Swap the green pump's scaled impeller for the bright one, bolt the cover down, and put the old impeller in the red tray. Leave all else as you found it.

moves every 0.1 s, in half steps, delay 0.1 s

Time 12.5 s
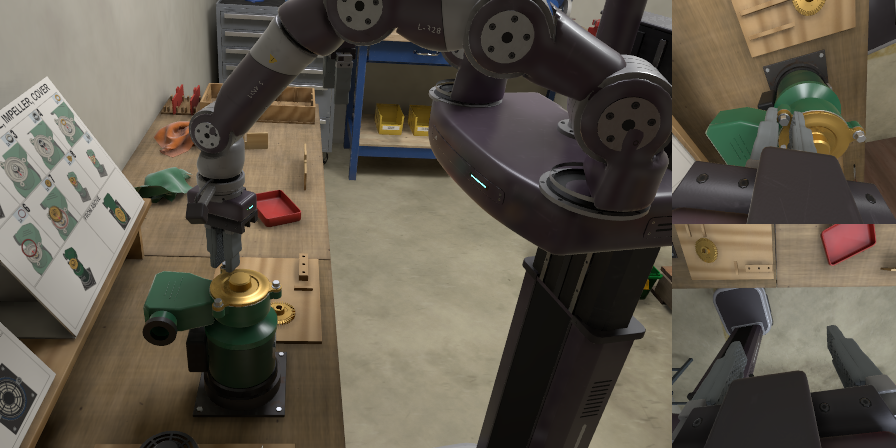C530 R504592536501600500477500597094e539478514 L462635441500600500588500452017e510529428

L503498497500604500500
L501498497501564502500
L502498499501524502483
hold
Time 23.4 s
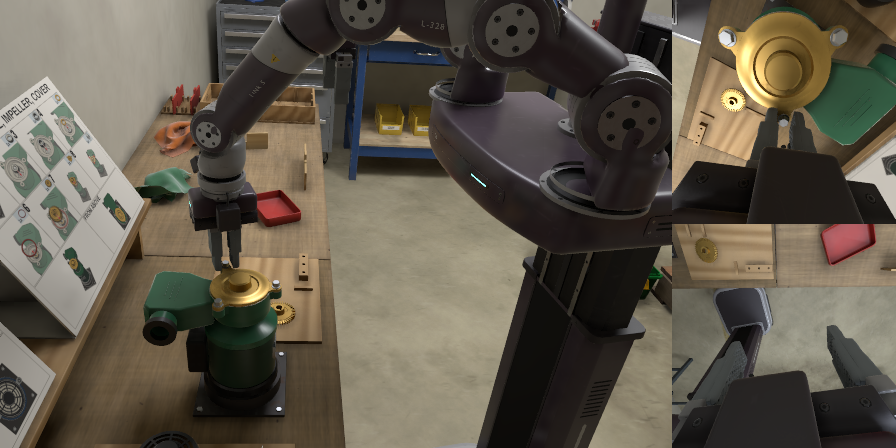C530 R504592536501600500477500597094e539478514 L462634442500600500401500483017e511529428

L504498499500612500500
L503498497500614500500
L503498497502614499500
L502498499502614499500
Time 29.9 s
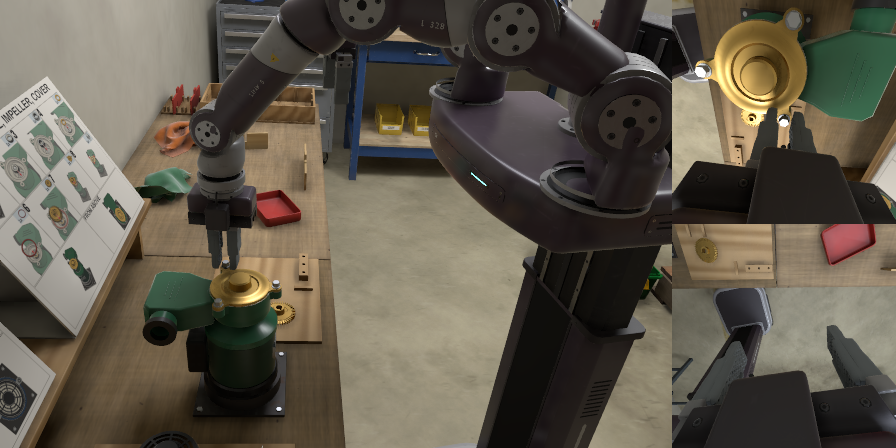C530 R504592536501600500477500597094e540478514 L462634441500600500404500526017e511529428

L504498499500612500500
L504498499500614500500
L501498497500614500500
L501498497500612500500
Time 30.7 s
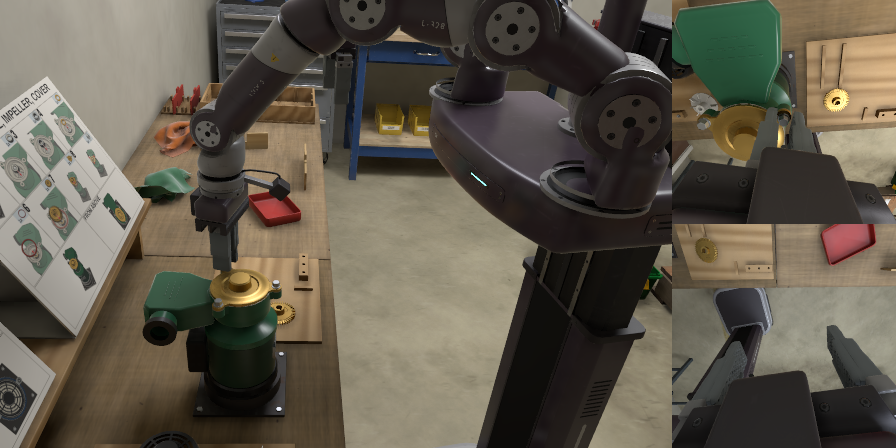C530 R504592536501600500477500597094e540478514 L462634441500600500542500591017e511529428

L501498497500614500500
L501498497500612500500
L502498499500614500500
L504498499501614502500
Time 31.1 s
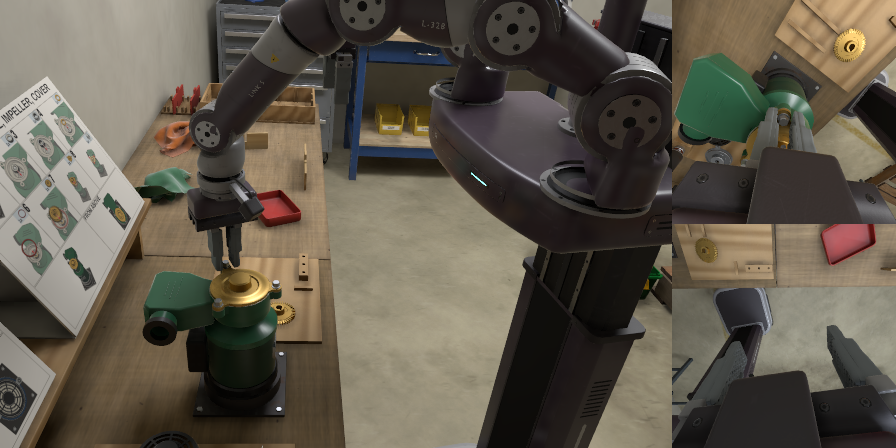C530 R504592536501600500477500597094e540478514 L462634441500600500596500526017e511529428

L504498499503614501500
L502498499500612500500
L501498497500614500500
L501498497500614500500
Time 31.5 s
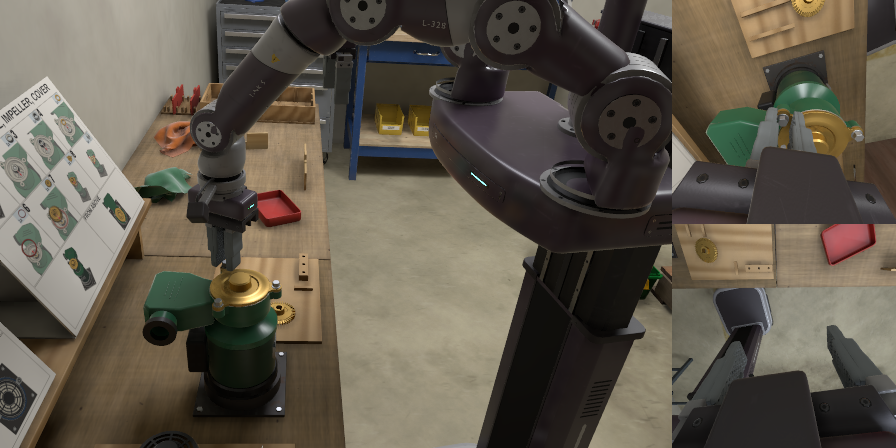C530 R504592535501600500477500597094e540478514 L462634442500600500582500443017e511529428

L502498499500588500500
L504498499500540500500
L504498499501510502483
hold
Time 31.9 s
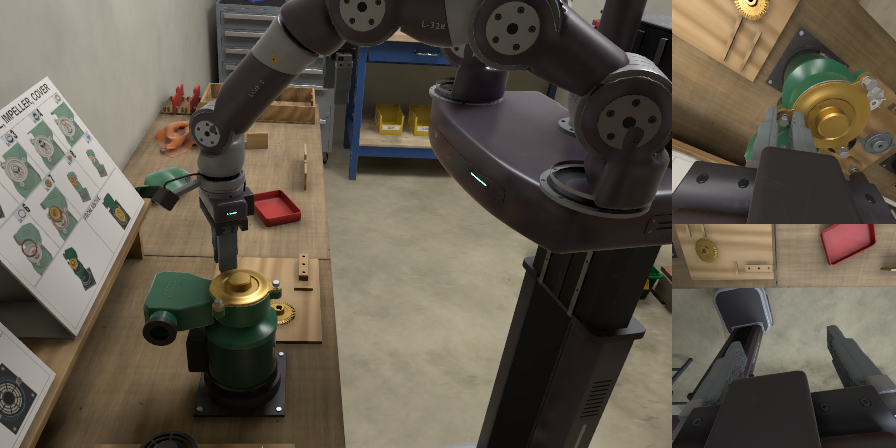C530 R504592536501600500477500597094e540478514 L462634442500600499543499410014e511529428

hold
hold
L501498497502474499500
L501498497500430500500
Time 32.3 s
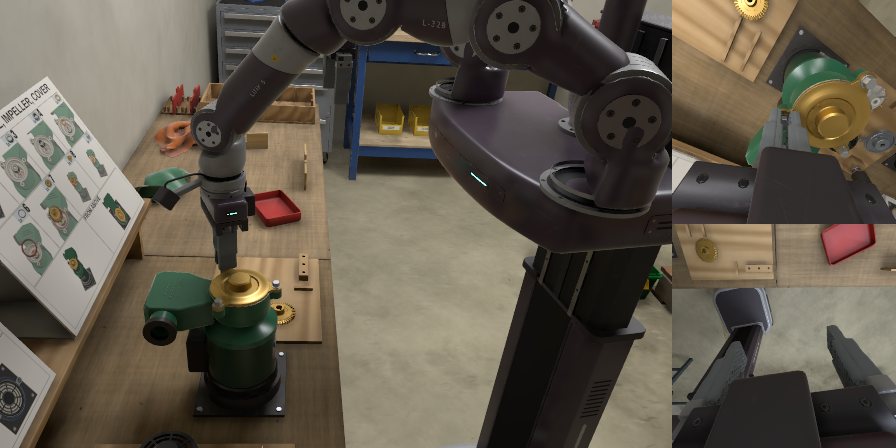C530 R504592536501600500477500597094e540478514 L462634442500600500550500414009e511529428

L501498497500402500500
L501498497500394500500
L503498497500394500500
L503498497500394500500
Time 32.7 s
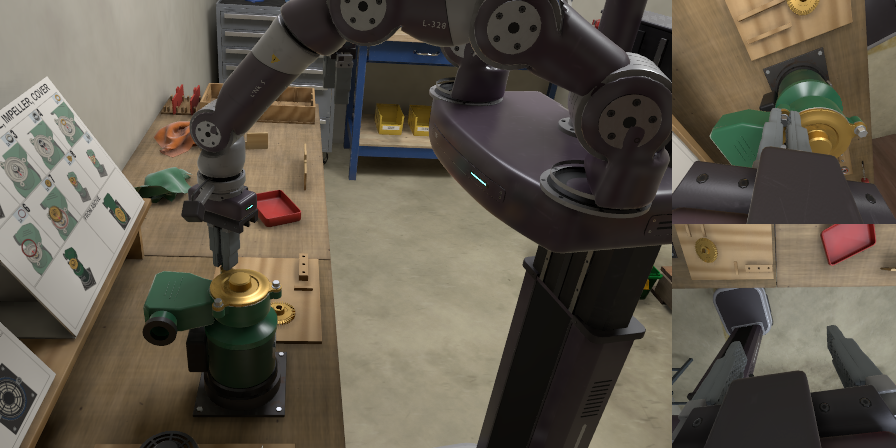C530 R504592536501600500477500597094e540478514 L462634442500600500593500464009e511529428

L503498497500392500500
L503498497498392501500
L503498497499394498500
L503498497499394498500
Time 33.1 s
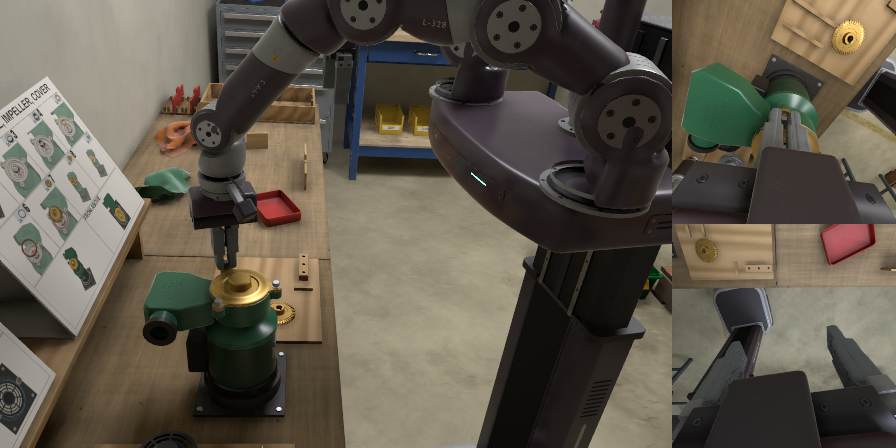C530 R504592536501600500477500597094e540478513 L462634442500600500585500552009e511529428

L503498497500392500500
L503498497500394500500
L504498499500394500500
L504498499500394500500
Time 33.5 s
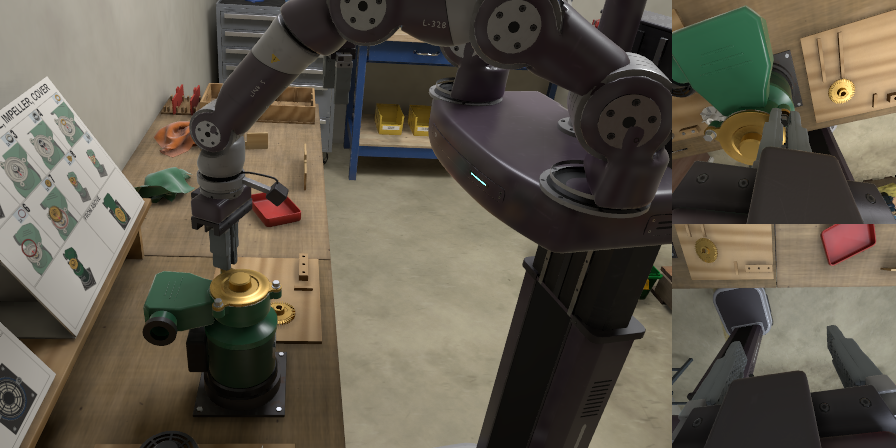C530 R504592536501600500477500597094e540478513 L462634442499600500519500598009e511529428

L504498499499392498500
L504498499500394500500
L504498499500394500500
L504498499500394500500
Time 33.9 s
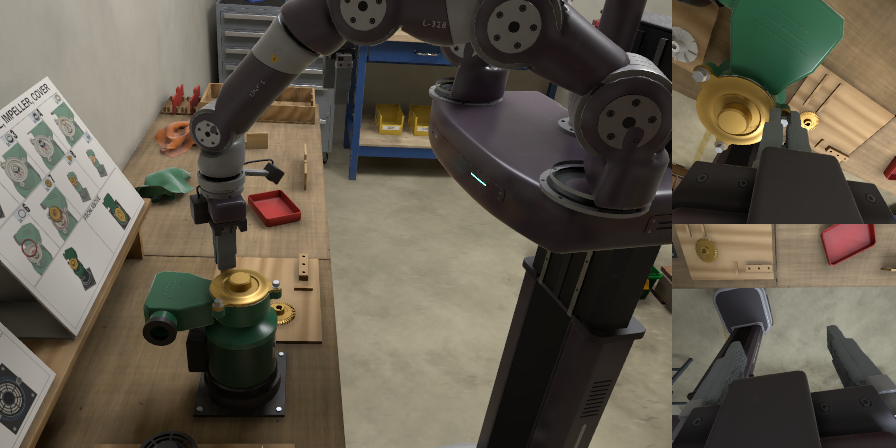C530 R504592535501600500477500597094e540478513 L462634441500600500450500587009e511529428

L504498499500392500500
L504498499500394500500
L504498499500394500500
L504496499500392500500
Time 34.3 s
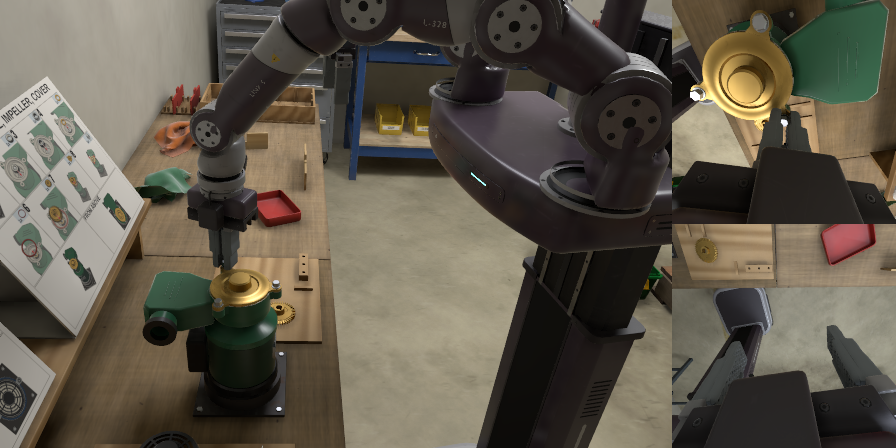C530 R504592535501600500477500597094e540478514 L462634441500600500401500512009e511529428

L504496499500394500500
L504494499500394500500
L502494499500418500500
L502496499500462500500
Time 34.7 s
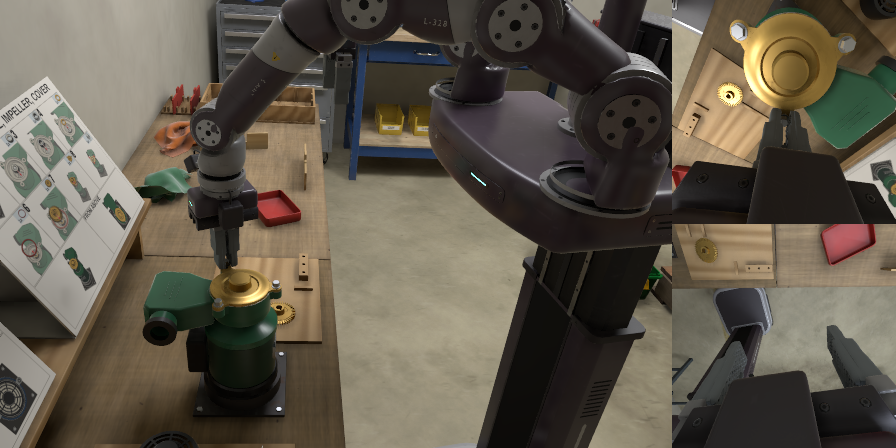C530 R504592536501600500477500597094e540478513 L462633441500600500419500442009e511529428

hold
hold
L501500497
L501502497500500500514
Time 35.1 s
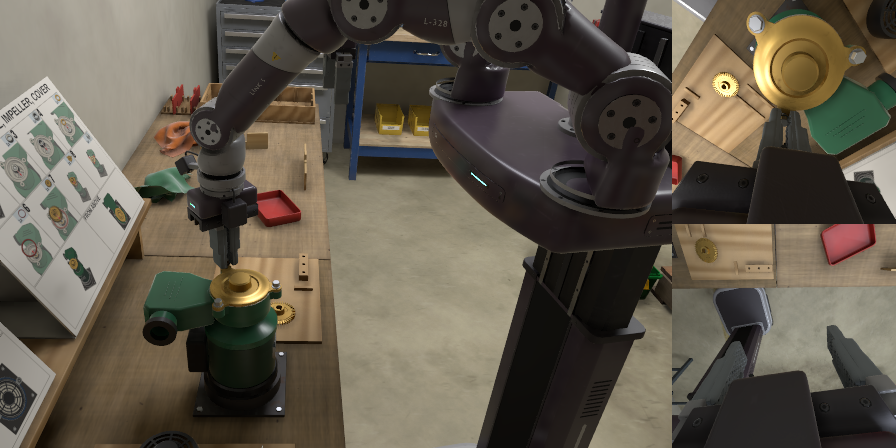C530 R504592536501600500477500597094e540478514 L462633442500600500422500438009e511529428

L504502499500500500508
L504500499
hold
L501496497500508500500
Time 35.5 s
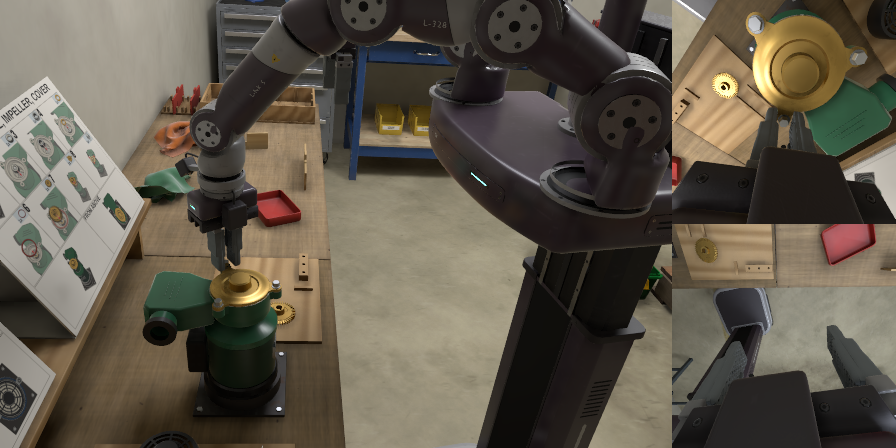C530 R504592536501600500477500597094e540478514 L462634441500600500422500438017e511529428

L502488499500546500500
L503480497500586500500
L503478491500606500500
L503480482502612499500
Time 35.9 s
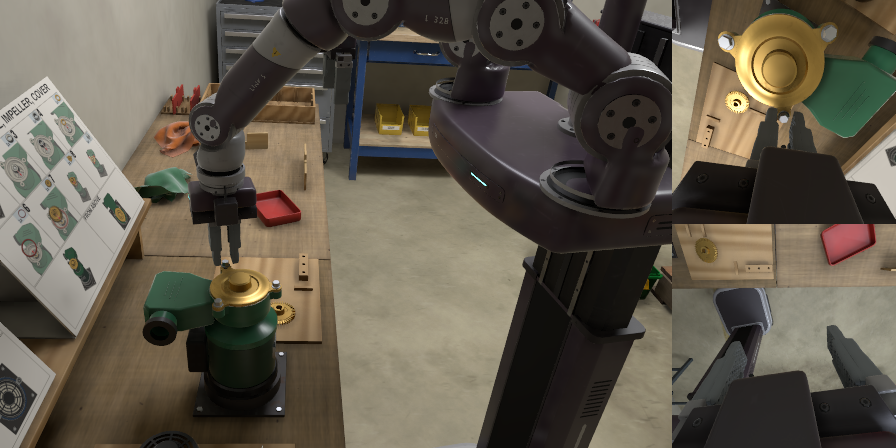C530 R504592536501600500477500597094e540478514 L462631441500600500401500489017e512527427

L505488475502614499500
L504494473500614500500
L503496472500616500500
L503498472500616500500
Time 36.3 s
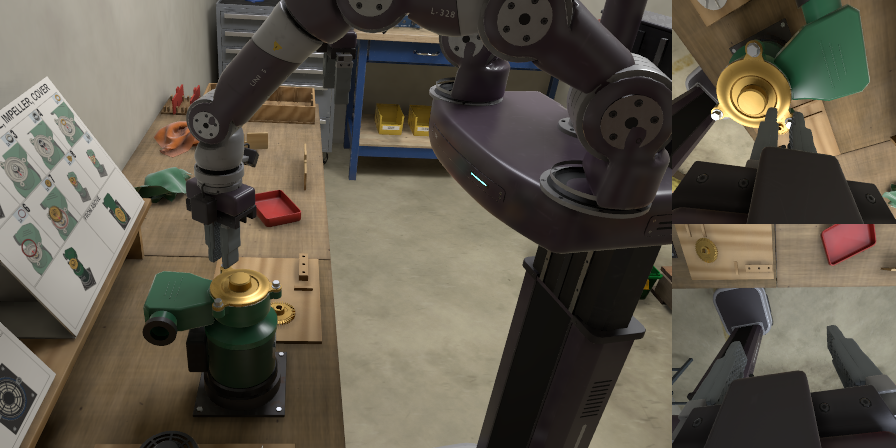C530 R504592535501600500477500597094e540478514 L462629435500600500429500570017e512525424

L504498473500614500500
L504498473500616500500
L505498471500614500500
L505498471500614500500
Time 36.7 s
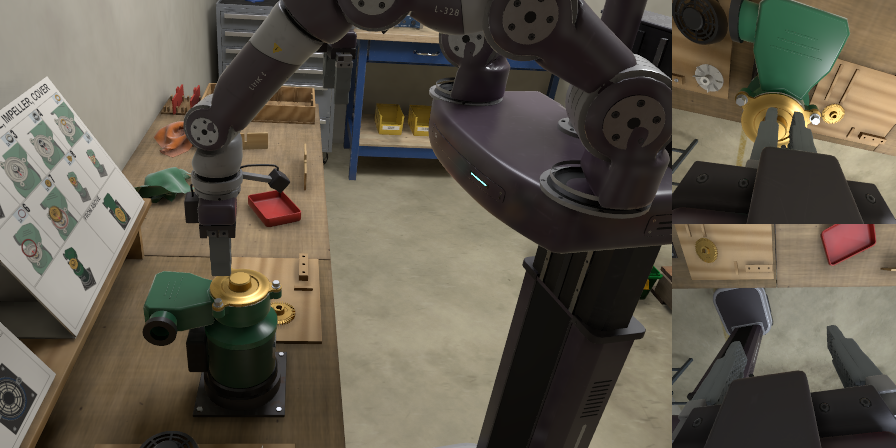C530 R504592536501600500477500597094e540478514 L463629429500600500509500600017e512524420

L504498473500616500500
L504498473500616500500
L503498472500614500500
L503500472500616500500
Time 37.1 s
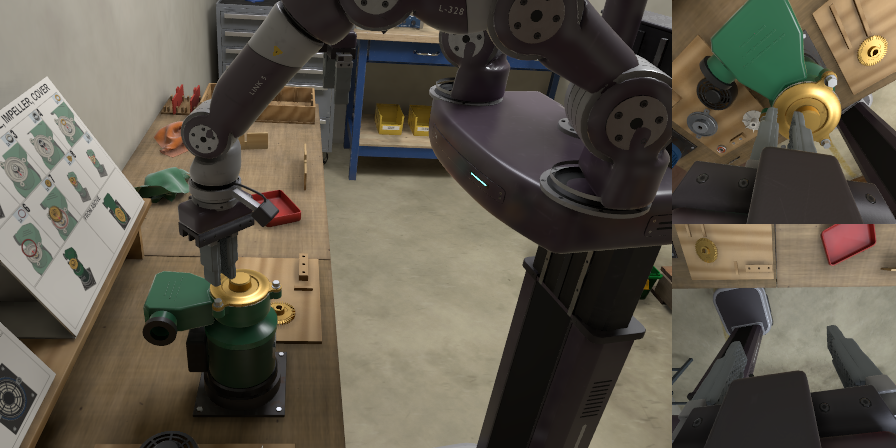C530 R504592536501600500477500597094e539478514 L463629424500600500583500556017e512523417

L504502473500616500500
L505504475500614500500
L503510478500614500500
L503516484501614502500
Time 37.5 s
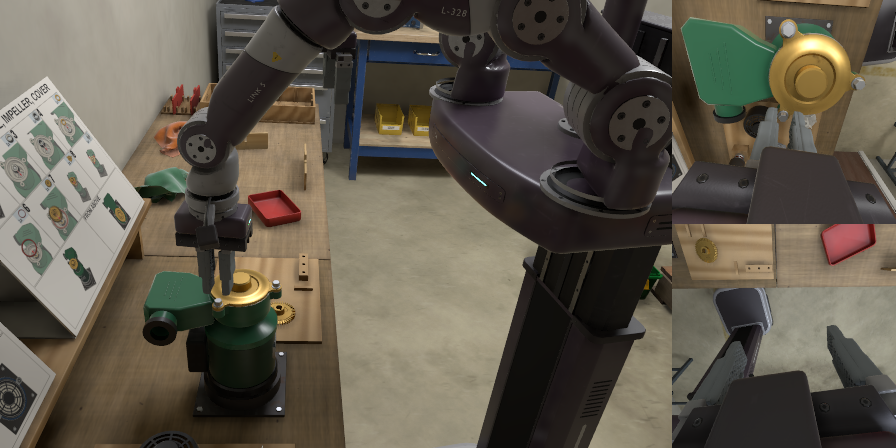C530 R504592535501600500477500597094e540478514 L463631418500600500596500472017e511524414

L504520492501612502500
L503520497500600500500
L502512499500560500500
L502502499501522502500
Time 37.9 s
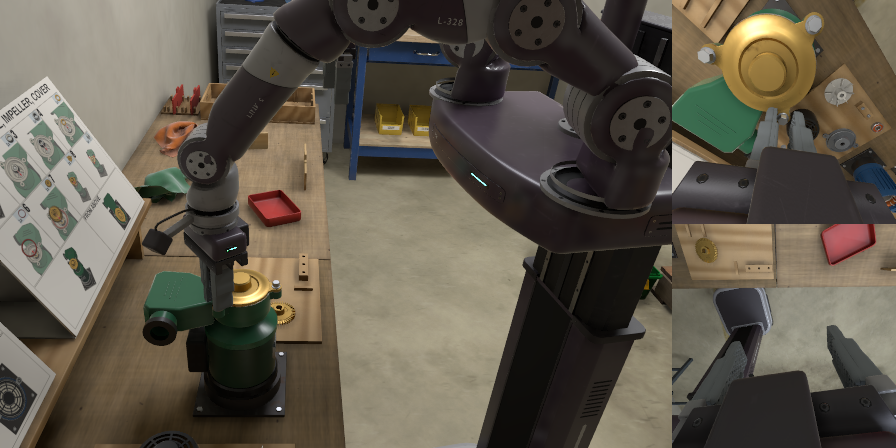C530 R504592535501600500477500597094e540478514 L463635418500600500556500417017e510527414

hold
hold
L502498499500498500483
hold
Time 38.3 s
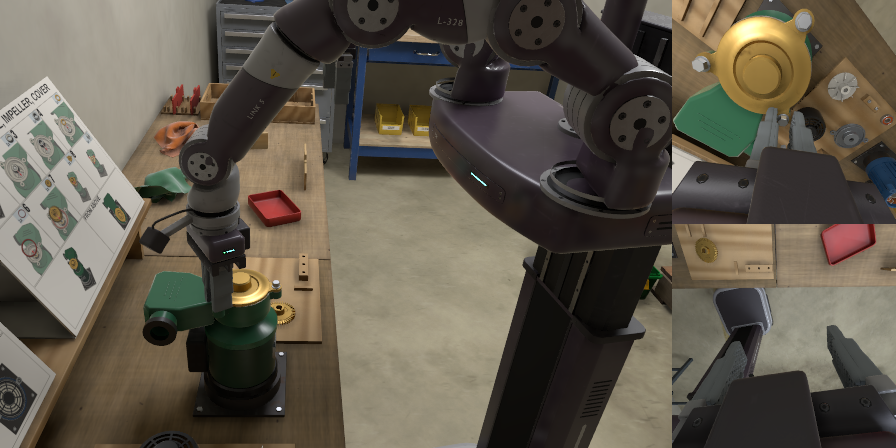C530 R504591535501600500477500597094e540478514 L463635418500600500555500416015e511527414

hold
hold
L503498497500492500500
L503498497500452500500
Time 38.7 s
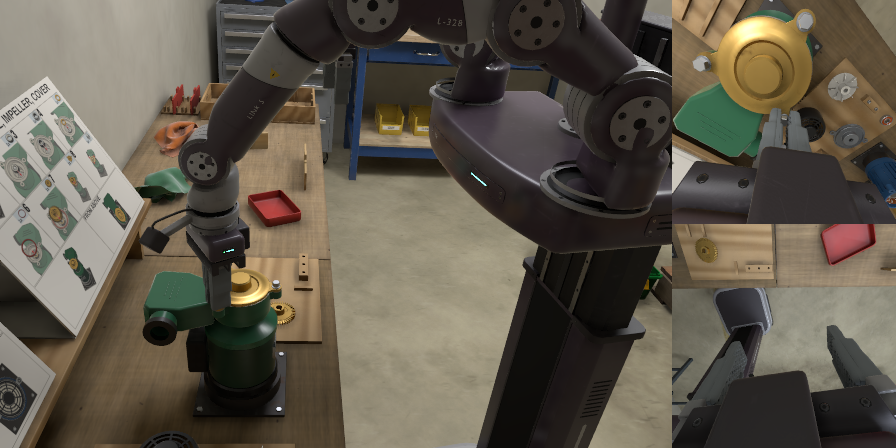C530 R504592536501600500477500597094e539478514 L463635418500600500557500418009e511527414

L503498497500408500500
L503498497500390500500
L503498497500388500500
L503498497499386498500
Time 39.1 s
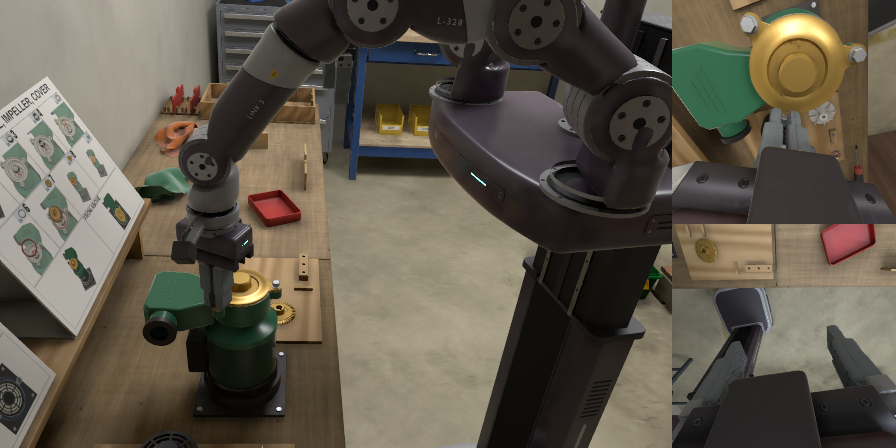C530 R504592536501600500477500597094e540478514 L463635418500600500598501482009e511527413

L503498497499388498500
L503498497498386501500
L503498497498386501500
L503498497499386498500
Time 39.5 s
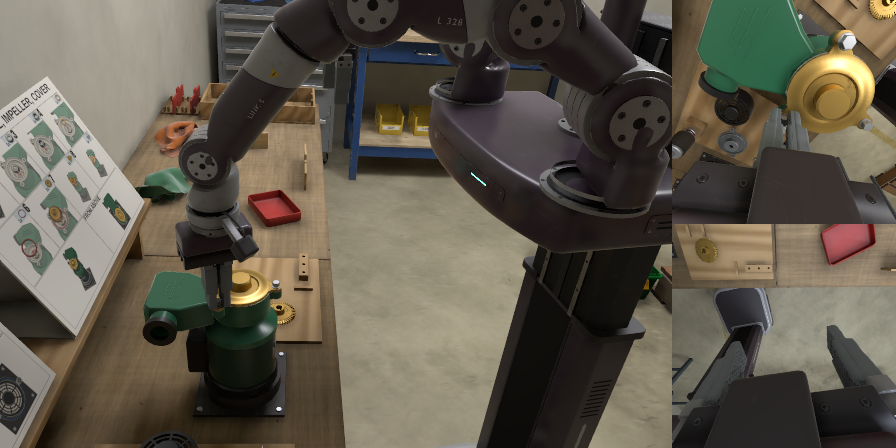C530 R504592536501600500477500597094e540478514 L463635418499600500578501563009e511527414

L503498497500386500500
L503498497500386500500
L504498499500388500500
L504498499500388500500
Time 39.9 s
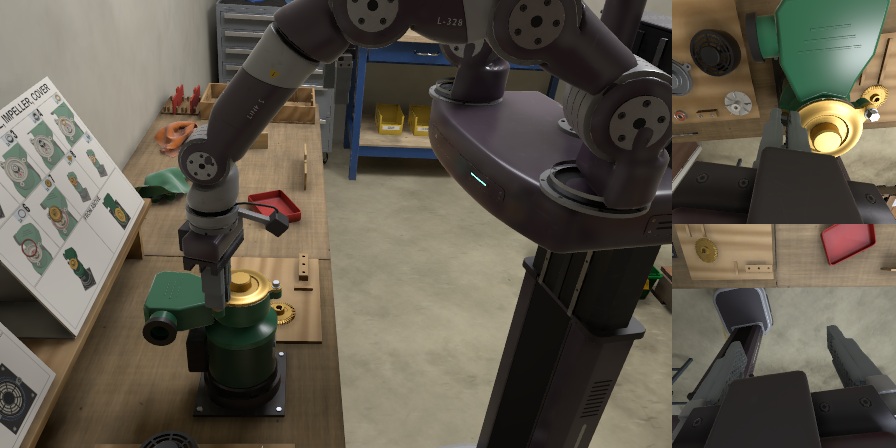C530 R504592536501600500477500597094e540478514 L463635418500600500512500599009e511527414

L504498499500388500500
L504498499500388500500
L504498499500386500500
L504498499500386500500
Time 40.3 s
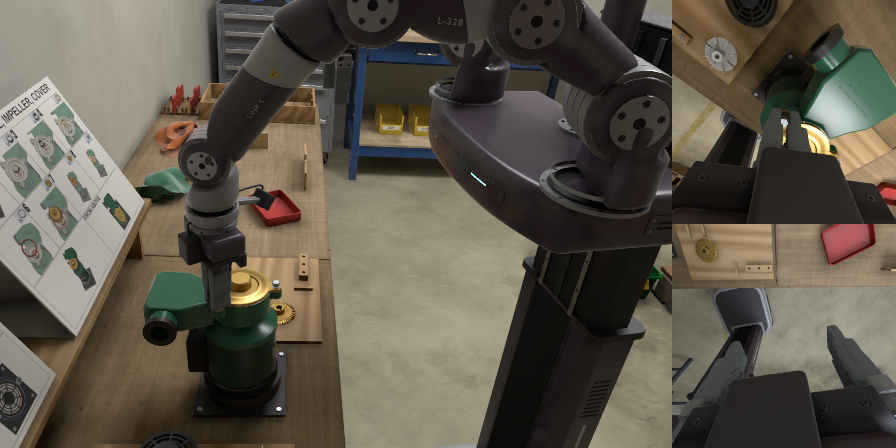C530 R504592535501600500477500597094e540478514 L463635418500600500424500565009e511527414

L504498499500386500500
L504498499500386500500
L504498499500386500500
L504498499500386500500
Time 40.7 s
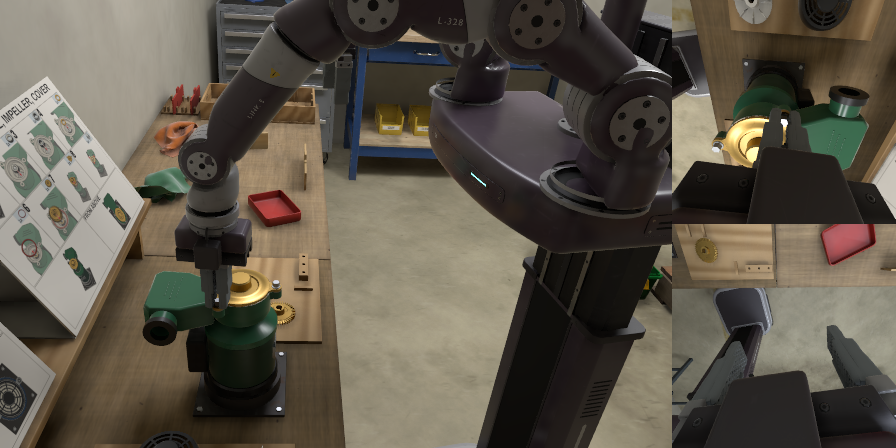C530 R504592535501600500477500597094e540478514 L463635418500600500400500495009e511527414

L504498499500388500500
L504498499500386500500
L502498499500394500500
L502500499500434500500
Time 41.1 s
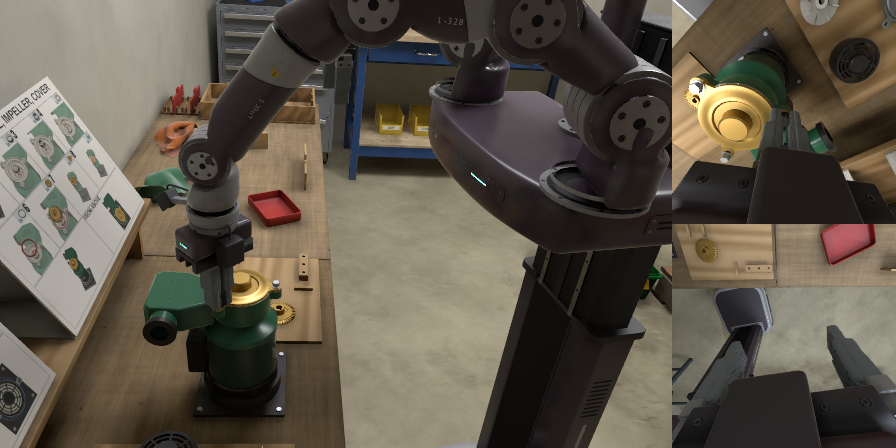C530 R504592536501600500477500597094e540478514 L463635418500600500447500415009e511527414

L501500497500478500500
hold
hold
L501500497500500500514
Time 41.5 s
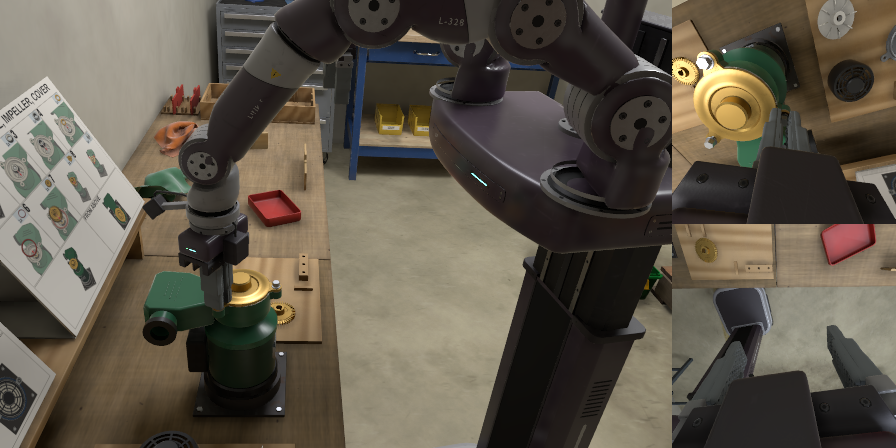C530 R504592536501600500477500597094e539478514 L463635418500600500455500411009e511527414

L501500497500500500508
hold
L502498499
L504496499500528500500
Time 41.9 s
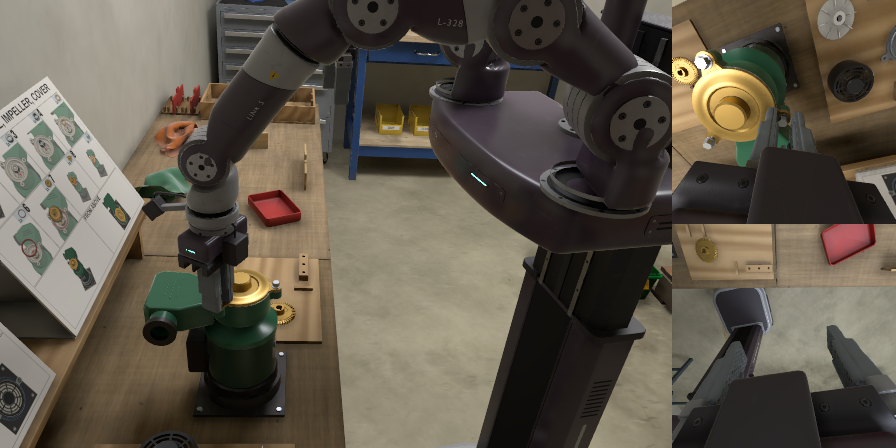C530 R504592535501600500477500597094e539478514 L463635417500600500455500410017e511527414

L504496499500574500500
L502498499500604500500
L502498499500612500500
L502498499502612499500
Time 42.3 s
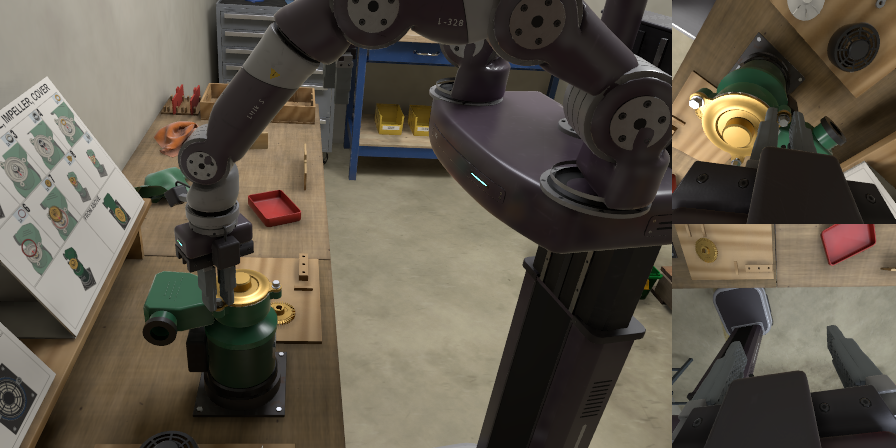C530 R504592536501600500477500597094e540478514 L463635418500600499408500460017e511527414

L502498499502614499500
L501498497501614502500
L503498497501612502500
L504498499500612500500
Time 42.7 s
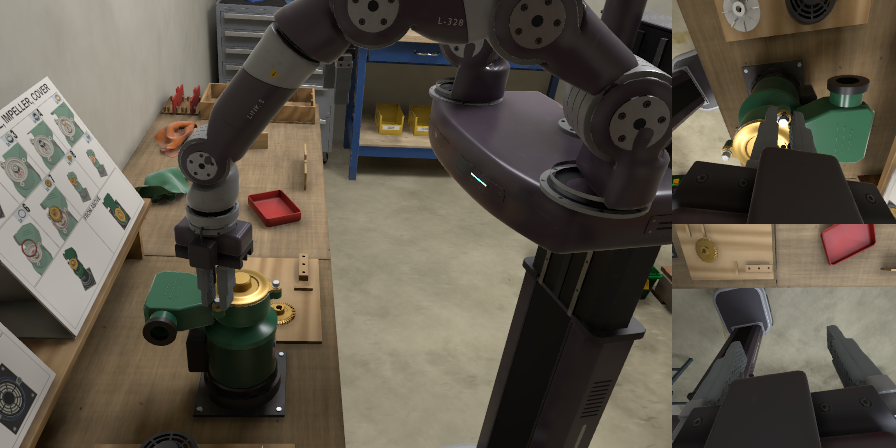C530 R504592535501600500477500597094e540478514 L463635417499600500410499544017e511527414

L504498499499614498500
L502500499502614499500
L502500499502614499500
L501498497500614500500
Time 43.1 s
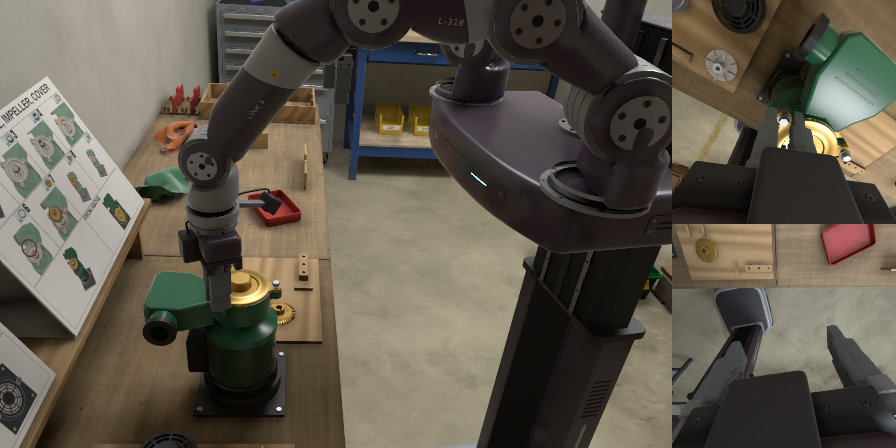C530 R504592535501600500477500597094e539478514 L463635418500600500476500597017e511527414

L501498497500614500500
L502498499500612500500
L504498499500612500500
L504498499500612500500
